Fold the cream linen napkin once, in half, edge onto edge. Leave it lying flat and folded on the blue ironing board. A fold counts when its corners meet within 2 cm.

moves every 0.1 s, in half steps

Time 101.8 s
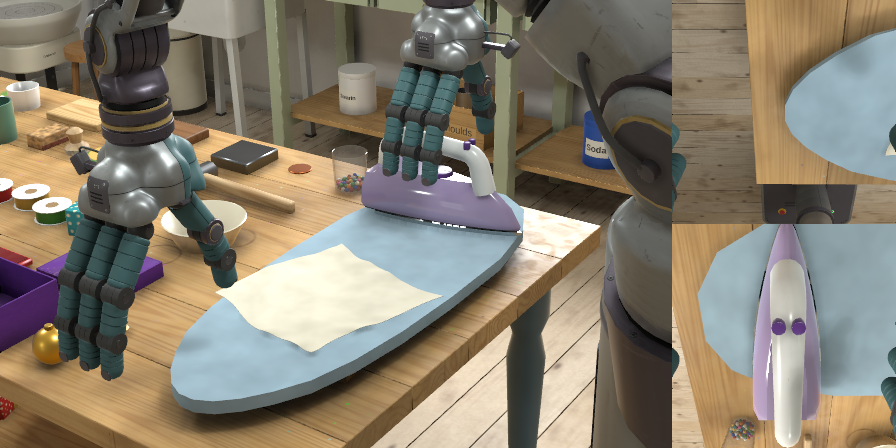C525 R539668681500600500441500419202t500381732i537616735m500616735r463616735e593505618 L438670555500600500559500581202t500620732i537383734m500383734r463383734e489499500

R500496497 L500496497
Li500497499r500497499
Li500483493r500483493
Li500472487r500472487
Li500463478r500463478
hold
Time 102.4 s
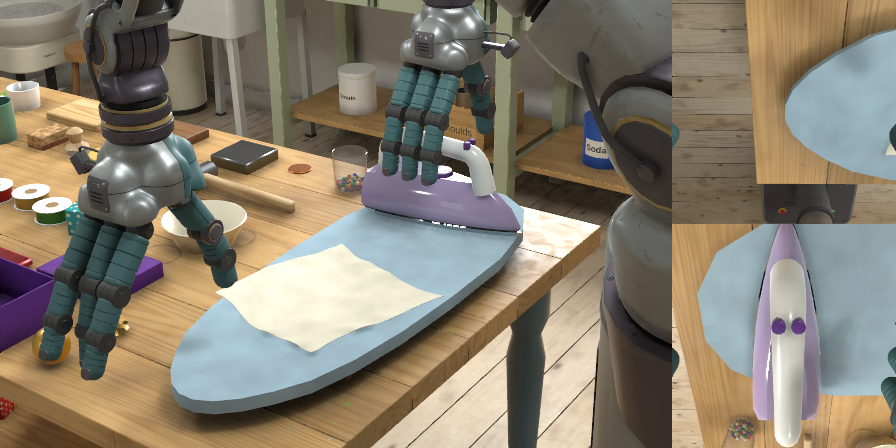C525 R539668681500600499441500419202t500381732i537616735m500616735r463616735e593505618 L438670555500600500559500581202t500620732i537350718m500383734r463350718e489499500

Li500480484r500480484
hold
Li500494495r500494495
hold
Ri500504499r500504499
Ri500517493r500517493
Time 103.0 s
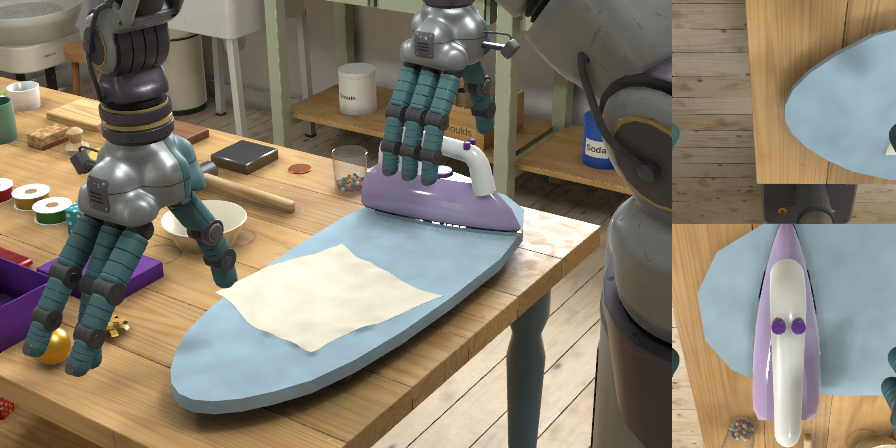C525 R539668681500600499441500419202t500381732i537617735m500616735r463617735e593505618 L438670555500600500559500581202t500619732i537336706m500383734r463336706e489499500

Ri500528487r500528487
Ri500537478r500537478
Ri500527482r500527482
Ri500519485r500519485
Ri500510491r500510491
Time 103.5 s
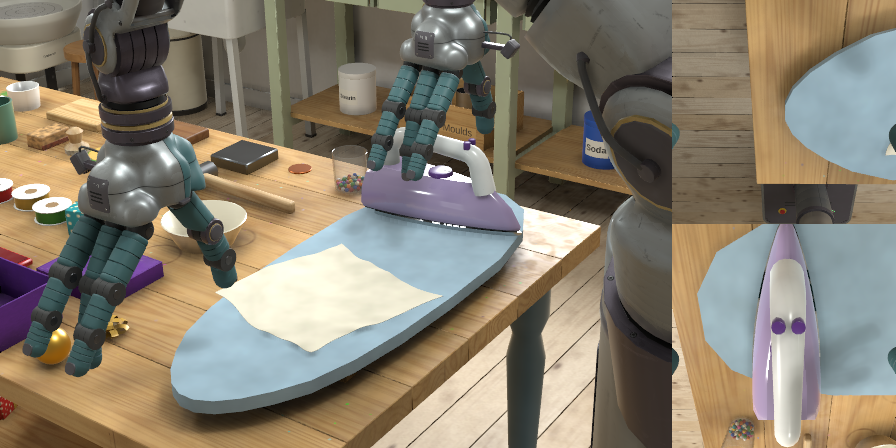C525 R539668681500600499441500419202t500381732i537658711m500616735r463658711e593505618 L438670555500600500559500581202t500619732i537336706m500383734r463336706e489499500

Ri500506495r500506495
Rt500501500 Lm500501500
R500494497t500506500m500494500 Lt500494500m500506500
R500492497500498500500t500512500m500489500 L502498499500504500500t500488500m500512500
R502486496502494499500t500511500m500489500 L504498502500508500500t500489500m500512500
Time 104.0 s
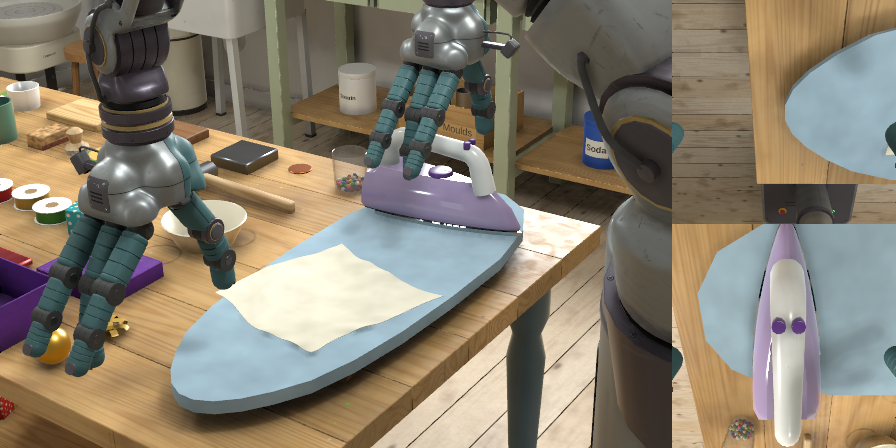C525 R539667681500600499441500419195t500387732i537664706m500610735r463664706e593505618 L438670555500600500560500580195t500613732i537336706m500390735r463336706e489499500

R502480496502492499500t500510499m500489499 L505496504500512500500t500491500m500511500
R499474496501488502500t500507499m500489499 L507494507500516500500t500493500m500511500
R498470494500484500500t500506500m500489500 L509492509502522499500t500494500m500511500
R499464491500480500500t500506500m500488500 L512492514502526499500t500494499m500511499
R495458486500478500500t500507500m500487500 L512490516500530500500t500493499m500511500
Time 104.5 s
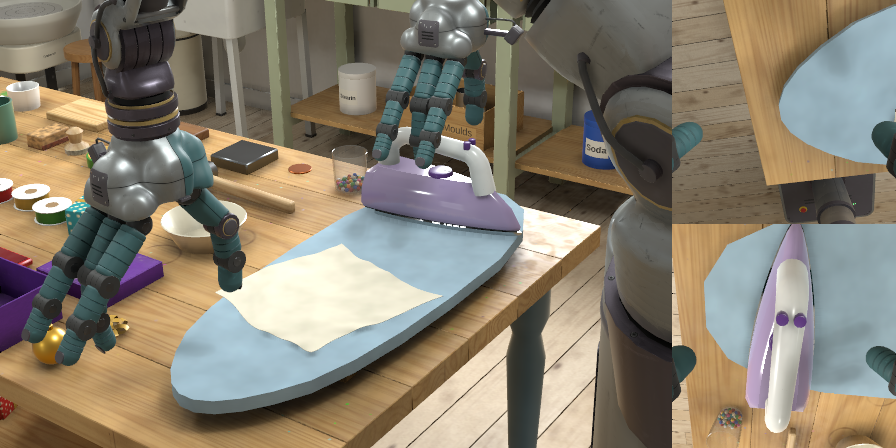C525 R538662681500600500452500412165t500399732i537664706m500592735r463664706e596502616 L440670558500600500572500569165t500601733i537336706m500408735r463336706e488500499

R493454483500476500500t500508500m500488500 L514490520500534500500t500492499m500512500
R490452475500476500500t500508500m500488500 L516490523502536499500t500492500m500513500
R487452470500476500500t500508500m500488500 L516490523502536499500t500491500m500512500
R481454462500474500500t500509500m500488500 L517490525502534499500t500491500m500512500
R477460457500474500500t500510500m500488500 L520488528500534500500t500490500m500512500
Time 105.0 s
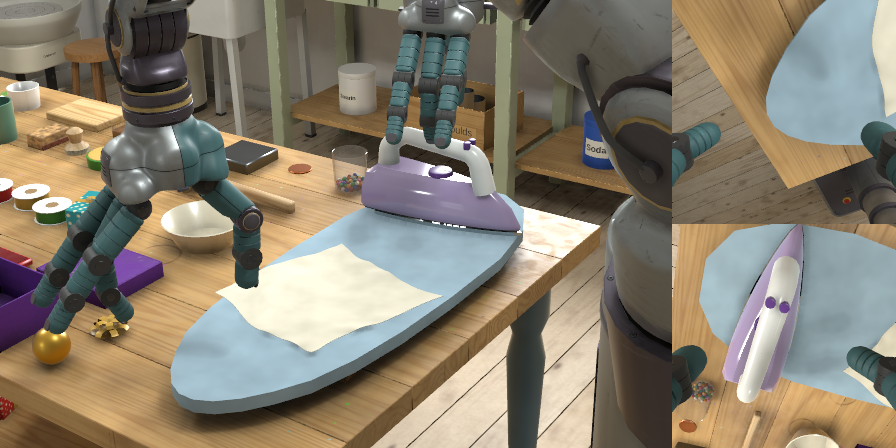C525 R535651675500600501473501404135t500410732i537664706m500573734r463664706e600494612 L443668565501600500590500543135t500590732i537336706m500426734r463336706e488500500

R477468453500474500500t500510500m500488500 L520490528499536498500t500490500m500512500
R474474450500474500500t500510500m500489500 L520490528502536499500t500490500m500511500
R474480450499474498500t500510500m500495500 L517490525502534499500t500490500m500505500
R472484446499476498500t500511499m500496500 L519490523502534499500t500490500m500504500
R471490445500476500500t500510500 L518490526500536500500t500490500
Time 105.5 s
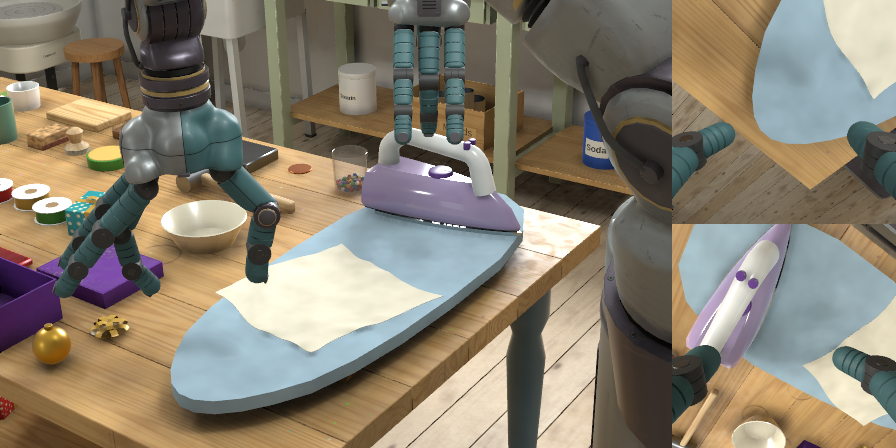C525 R529645663500600502496502400108t500424732i537664706m500560734r463664706e600489607 L448666572501600499599499512108t500576732i537336706m500439734r463336706e488502501

R472498446500476500500t500510500 L520492528500536500500t500490500
R472502446500474500500t500511500 L520492528502536499500t500489500
R472506446500474500500t500507500i500496503m500488499r500496503 L518494526500534497500t500497500i500501501m500507500r500501501e485524506
R474510445500474500500t500501500i500500501m500500501r500500501 L517496525500534497500t500489499i500507506m500521497r500507506e486524508
R473514448498474501500t500501500m500501500 L518496526502536499500t500496500i500499500m500499500r500499500e491522511
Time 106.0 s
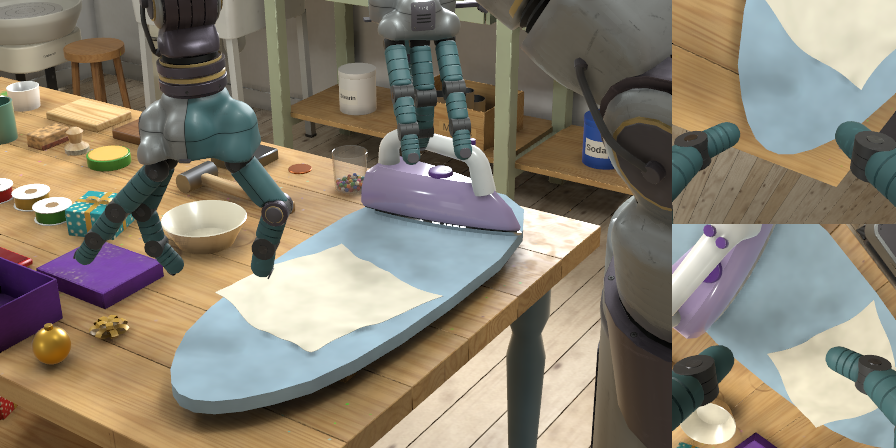C525 R522647650499600503519503402089t500436732i537662708m500553734r463662708e597487605 L453665579502600499598498479088t500565732i537338708m500448734r463338708e486505503

R474518450498474501500t500503500m500506500r500502498 L520494528502536499500i500498499r500498499e494520512
R475522454500474500500t500503500 L521496527500534500500e493524515
R475526454500474500500 L521498527500534500500
R477532460500476500500 L520502525500536500500
R479536463500476500500 L518502526502536499500
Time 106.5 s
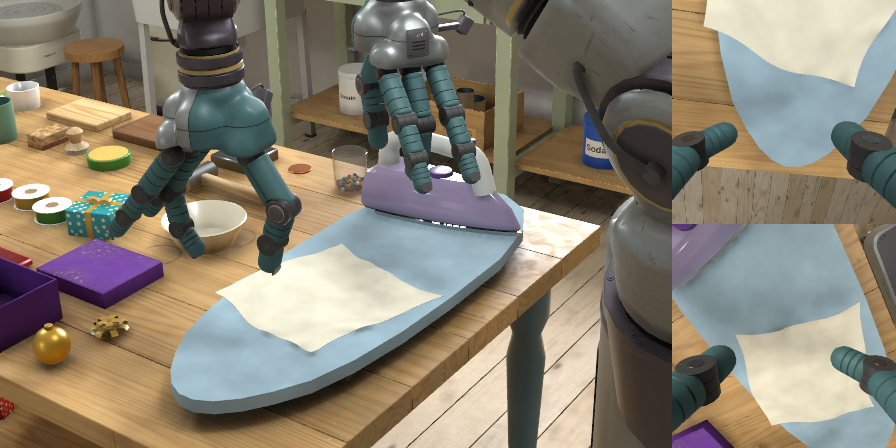C525 R515654639499600502542503409093t500438732i537664707m500559734r463664706e592490605 L458665587502600498586497448092t500561732i537337708m500441734r463337708e486508505

R484538467500476500500 L517502525502532499500i500498498r500498498
R485536472500478503500 L517506520502528499500
R489534478500482503500 L516508516502526499500
R491530484501484502500 L514508512500522500500
R494526487500486500500 L509508509501518502500i500497497r500497497
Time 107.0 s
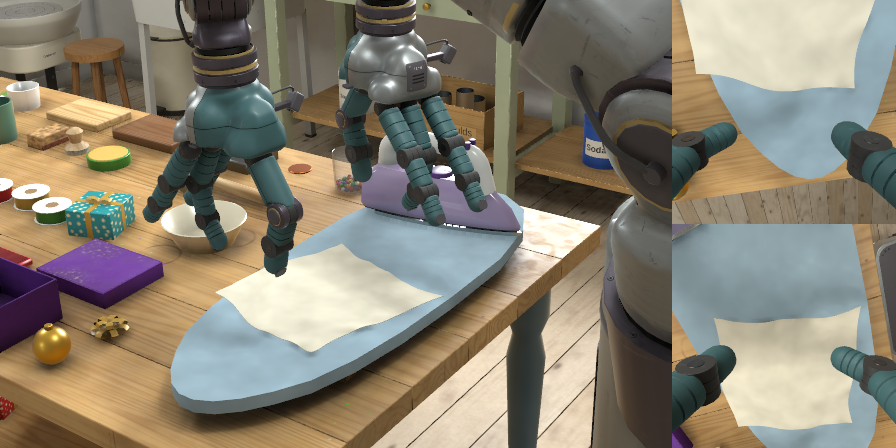C525 R512663634498600502557503418092t500438732i537664707m500559734r463664706e587495608 L462667592502600498570497429092t500562732i537338709m500441734r463338709e485513508

R495522489500490500500 L507510507503514500500
R497518492501494502500 L505508504502510499500
R497514492501496502500 L504506502500506500500
R498508494 L503502500i500496496r500496496
R500504497 L503502498
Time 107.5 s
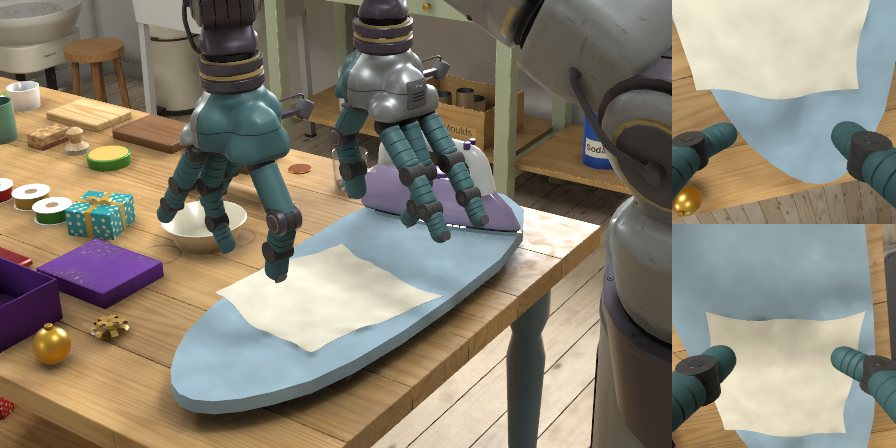C525 R510669632498600502563503422092t500438732i537664707m500559734r463664706e584498609 L463670594502600497563497422092t500562732i537339709m500441734r463339709e485515510

hold
R500498497 L502498496
hold
hold
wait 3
R500494497 L502494496
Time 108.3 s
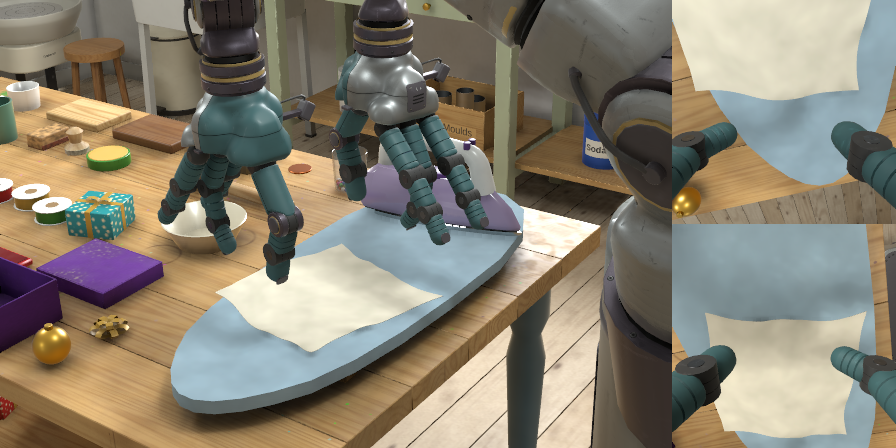C525 R510670632498600502563503422092t500438732i537664707m500559734r463664706e584499609 L463670594502600498563497422092t500562732i537339710m500441734r463339710e485515510

R501492494 L501492494
hold
hold
hold
Rt500502500m500498500 L500498497t500498500i500497497m500502500r500497497
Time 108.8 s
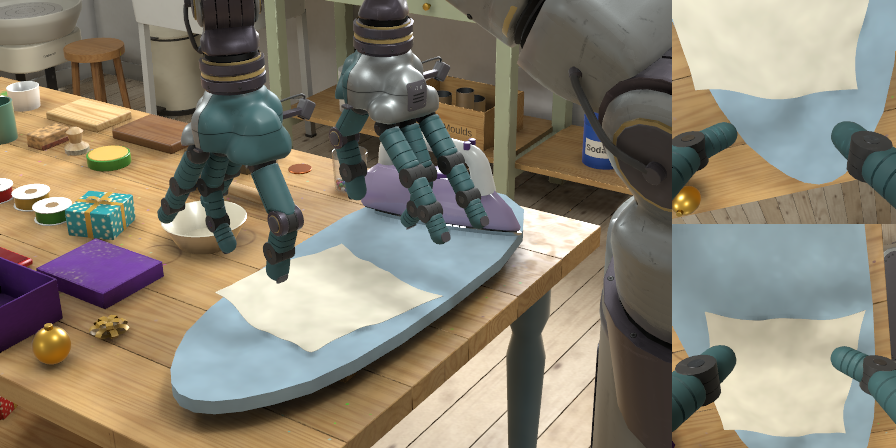C525 R510670631498600502563503422092t500438732i537664707m500559734r463664706e584498609 L463670594502600498563497422092t500561732i537339710m500441734r463339710e485514510

R500500497t500508500m500492500 L502500499t500492500m500508500
R498504497t500512500m500488500 L504504499t500488500m500512500
R495512496t500512500m500488500 L506512501t500488500m500512500
R493518497500498500500t500512500m500488500 L507520503t500488500m500512500
R492526496t500512500m500488500 L508526504t500488500m500512500
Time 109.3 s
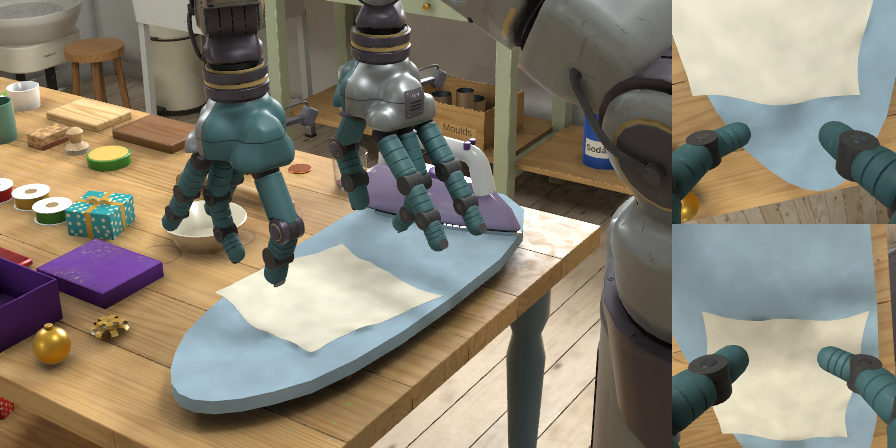C525 R510672631498600502563503422067t500450732i537664707m500545734r463664706e582500610 L464673595502600497563497422066t500549732i537341711m500455735r463340711e485516511

R492530496t500513500m500488500 L508530504t500488500m500512500
R493532493t500503499m500497499r500500501 L508532504t500497499m500504499
R494534495t500512497i500494505m500484496r500495504 L508534504t500488497i500499499m500517495r500499499
R495532496t500504500i500500499m500497500r500500501 L508532504503500500500t500496500i500495496m500503500r500495496
R495532496t500508498i500498502m500490498r500497502 L507532503t500492499i500497497m500510498r500497497
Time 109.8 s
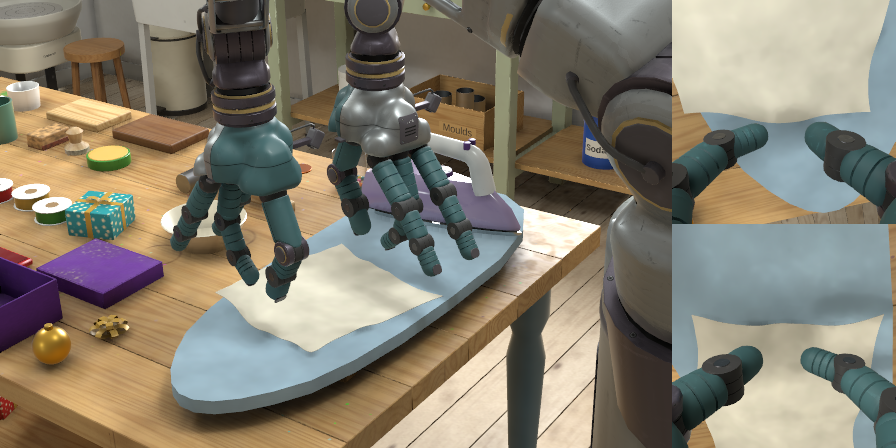C525 R508683631499600502563502423036t500465731i537661709m500529733r463662708e577507612 L466683597502600498563497423036t500535731i537339710m500471733r463339710e485522516

R497530495t500498501i500504497m500504502r500503497 L504530499t500502502i500495495m500495503r500495495
R497528495t500504499i500500501m500495499r500500501 L503528500t500501501
R499522496t500499501i500501499m500505502r500503498 L503528500
R498518497t500499501 L503528498
R499518496 L503524498
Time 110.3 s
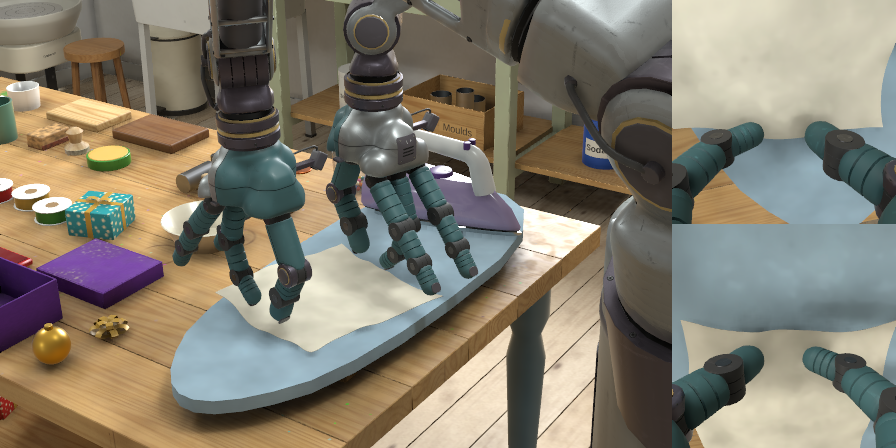C525 R507690631498600502563503423038t500465731i537663707m500532734r463664706e573511613 L467691597502600498563497423039t500535732i537336707m500468735r463336707e485528518

R500520497 L502522496
R500516497 L500518497
R500512497 L499512498
R500508497 L500508497
R499508498500498500500
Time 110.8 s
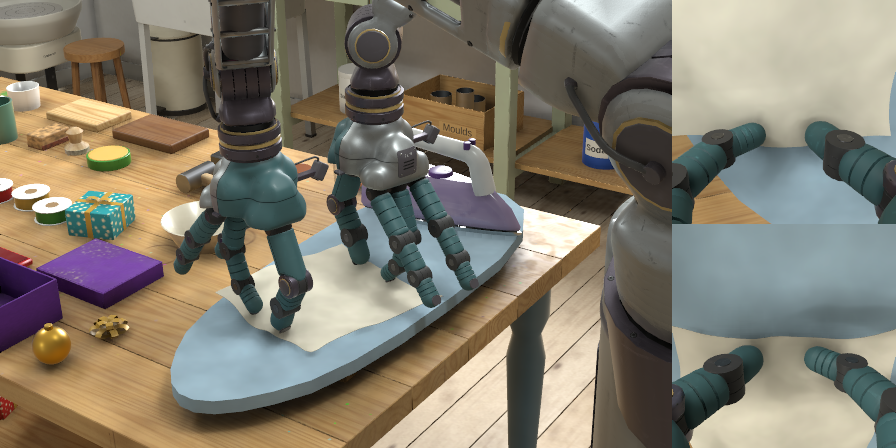C525 R507694630498600502563503423039t500465732i537664707m500532734r463664706e571515614 L467694598502600498563498423038t500535732i537336707m500469734r463336707e484530520

R499506498 L502504496m500497501
R499504498500500500500 Lm500496501
L502502496
Lm500496502
R502500499 Lm500496502
Lm500495502
Rm500501502
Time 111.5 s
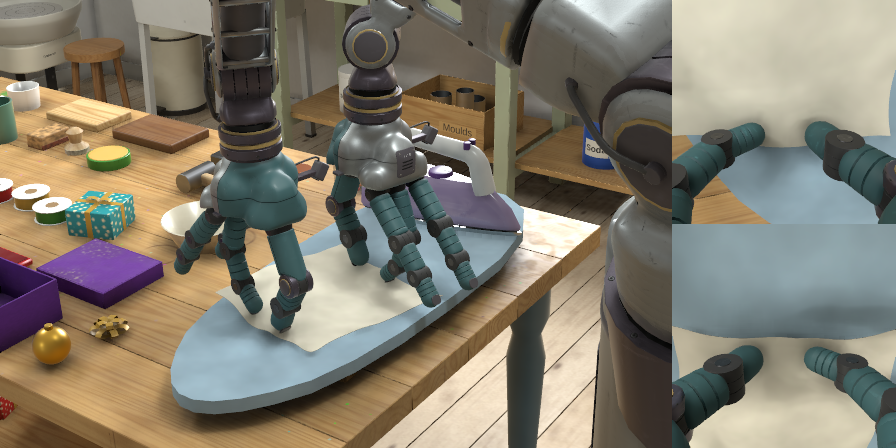C525 R507694630499600501564502423039t500465732i537664707m500532734r463664706e571516614 L467694598502600499563498423038t500535732i537336707m500469734r463336707e485530520

Lm500495502
R500502497m500501502 Lm500494502
hold
Rm500502501 Lm500494502
Lm500494503
hold
Rt500504500m500496500 Lt500495500m500502501
R502502499 Lm500504501
Rt500504500m500496500 Lt500495500m500504500
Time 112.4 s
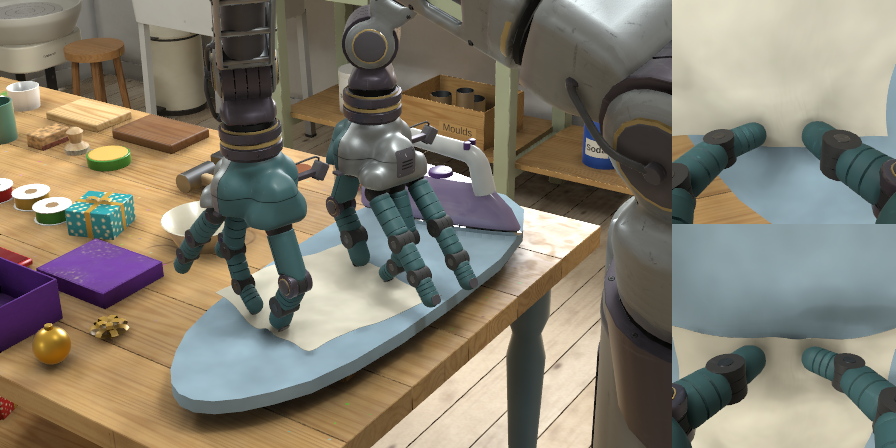C525 R506694630499600501564502423033t500468732i537664707m500529734r463664706e571516614 L467694598501600499563498423032t500532732i537336707m500471734r463336707e485530520

R502500499t500504500m500496500 L501502494t500495500m500504500
Rt500504500 Lt500495500m500504500
Rt500504500m500497501 Lt500495500
Rt500504500m500497501 Lt500495500m500503501
Rt500504500m500497501 Lt500495500m500503501
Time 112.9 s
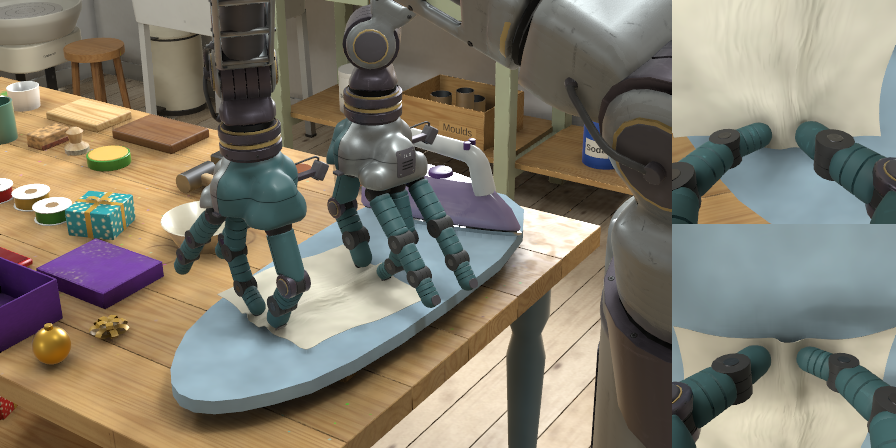C525 R506694630498600501564502423023t500473732i537664707m500524734r463664706e571516614 L467694598502600498563498422021t500525732i537336707m500476734r463336707e484530520

R502502499t500504500m500496500 Lt500496500m500504500
Rt500504500m500496500 Lt500496500m500504500
Rt500504501 Lt500496500m500504500
R502500496t500504500m500497501 L500502497t500496500
Rt500504500m500497501 Lt500496501m500504501
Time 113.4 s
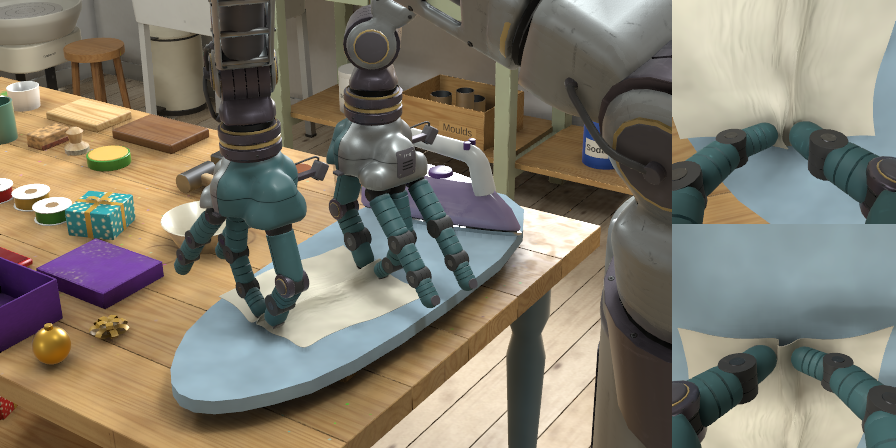C525 R506694631498600502564503423012t500478732i537664707m500519734r463664706e571515614 L467694598502600498563497422009t500520731i537336707m500482734r463336707e484530520

R502502496t500505500m500496501 Lt500496501
Rm500496500 Lt500496500m500504500
Rt500504500m500496500 Lt500495500m500505500
Rt500505500m500496500 Lt500495500m500505500
Lt500495500m500504500
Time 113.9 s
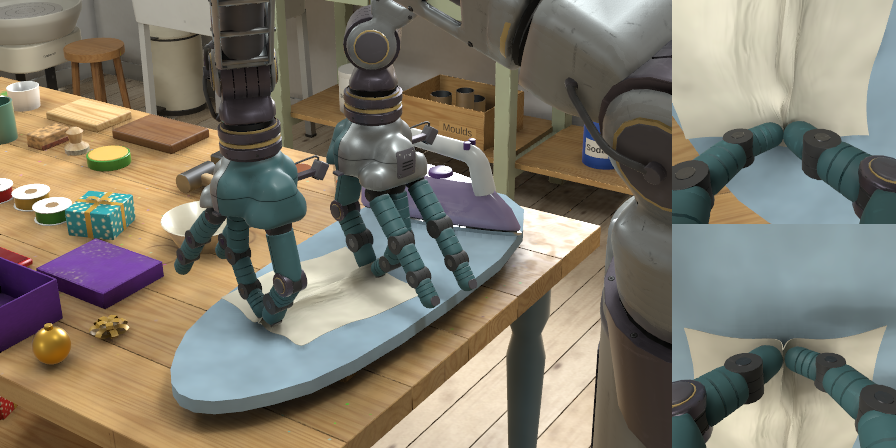C525 R506694631498600502564503423000t500484732i537664707m500513734r463664706e571515614 L467694598502600498563497422000t500514732i537336707m500487735r463336707e484530520

Rt500504501m500497501 Lt500499500m500505500
Rt500499500m500496500 Lm500506500
Rt500501500m500499500 L499502496t500497499i500500501m500505498r500501501
R502502496t500506498i500498502m500493497r500498501 Lt500491497i500507506m500510495r500507506
Rt500510496i500491507m500488495r500493506 Lt500487495i500510508m500516492r500510508
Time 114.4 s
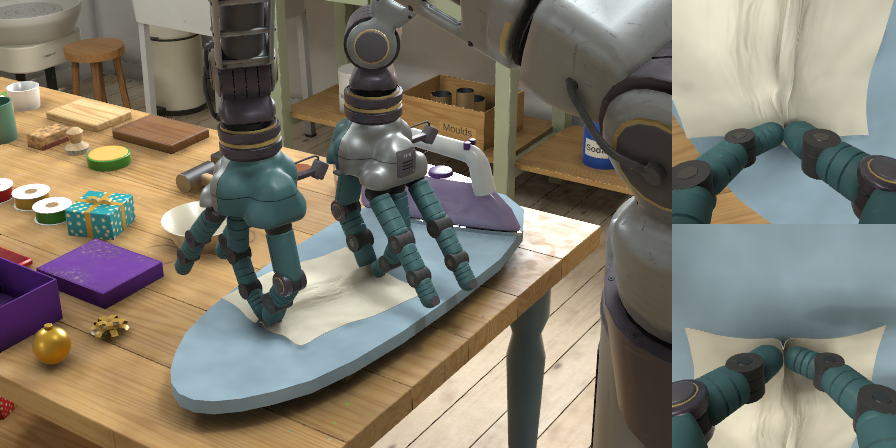C525 R506694631498600502564503423000t500484732i537663708m500513735r463663708e571515614 L467694598502600498563497422000t500514732i537339710m500488735r463340710e484530520

Rt500513495i500490508m500483493r500490508 Lt500487495i500510508m500517492r500510508
Ri500490508r500490508 Li500510508m500518492r500510508
Ri500490507r500490508 Li500510507r500510507
Ri500490507r500490507 Li500511507r500511507
Ri500489507r500489507 Li500511507r500511507
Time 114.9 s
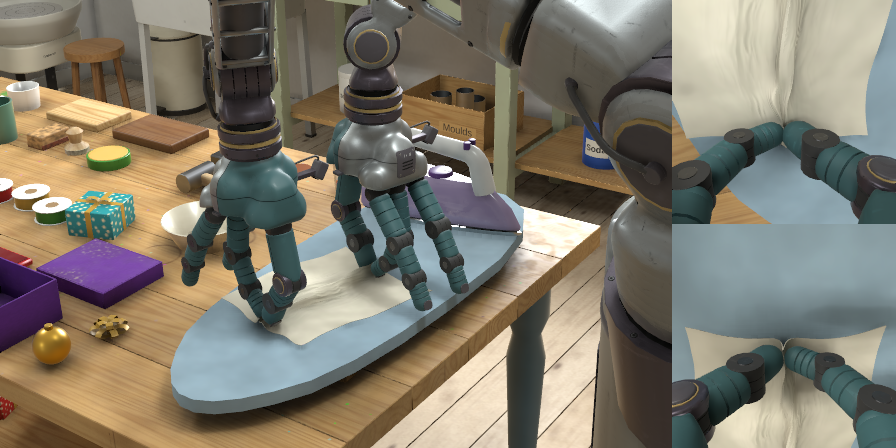C525 R506694631498600502564503423000t500485732i537648719m500513735r463649719e571515614 L467694598502600498563497422000t500514732i537354720m500488735r463354721e484530520

Ri500489507r500489507 Li500511507r500511507
R502500496i500489506r500489507 Li500511506r500511506
R504492495i500489506r500489506 L501494494i500511506r500511506
R505480494i500489506r500489506 L503482493i500510505r500510505
R509456489i500490505r500492504 L508458487i500508504r500508504
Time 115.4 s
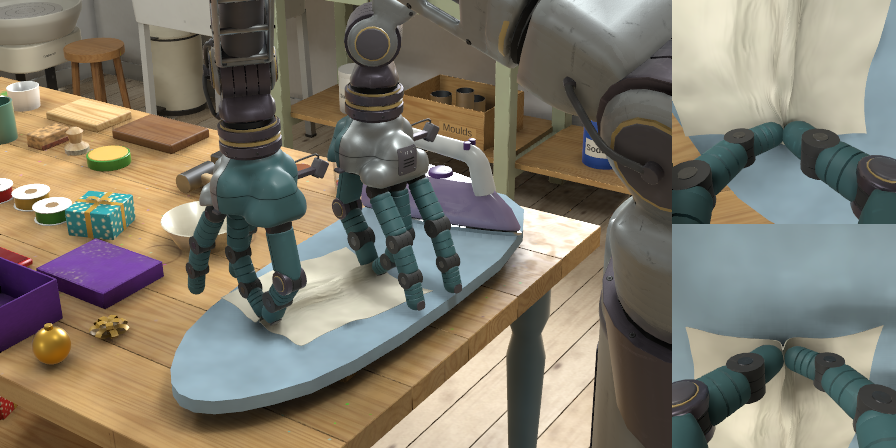C525 R507692630498600502564503423000t500485732i537630730m500513735r463631729e572514613 L467693597502600498563497422000t500513732i537372730m500488735r463372731e485529519

R513434481r500492503 L513432481
R524416468i500496502r500495502 L524414468i500503501
R535408456r500497501 L535408456
R544412445 L545412442
R552420434 L552420434
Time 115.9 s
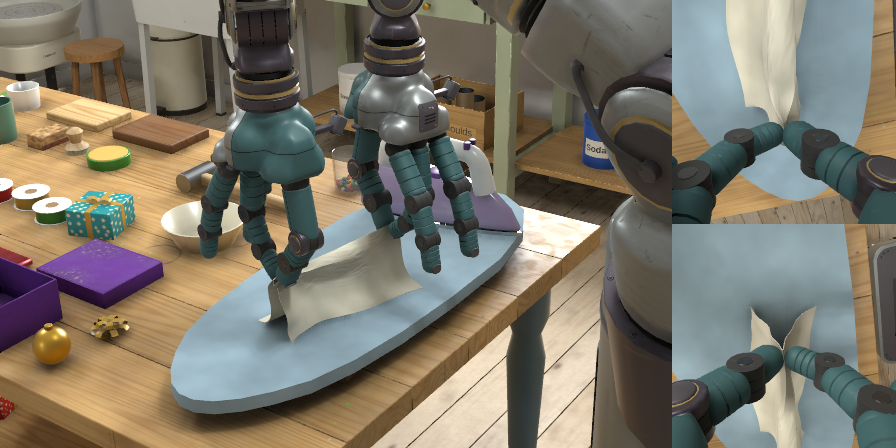C525 R515672621497600503564504423000t500485732i537624732m500513735r463625732e582497606 L475672588501600500563499423000t500513732i537376732m500488735r463375732e489509510

R559436427 L559434427
R564448421 L564448421
R569472414 L568470416e517452461
R568492413 L568492413e514464471
R561526420 L561524420e508488494
